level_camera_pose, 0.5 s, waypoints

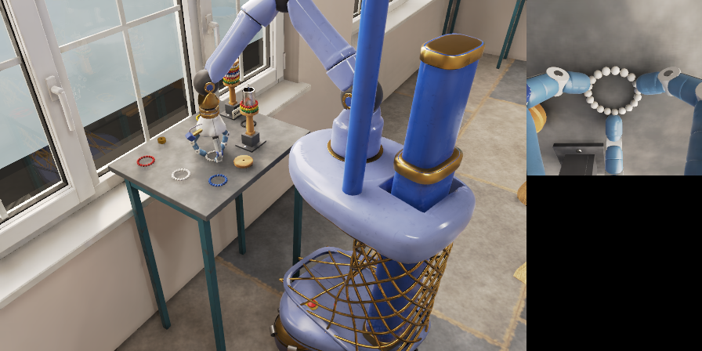R -174 802 1183, 0 100 0, -40 0 92, 48, tips 0 -33 136, 28 15 135, -27 15 135. Base. Camera 1609, -1 60 80, 100 2 0
R456700546500600500460500592048t500500500i500500500m500500500 B500500500

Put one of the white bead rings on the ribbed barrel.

R457699546500600500460500592033t500504498i497498498m503498498
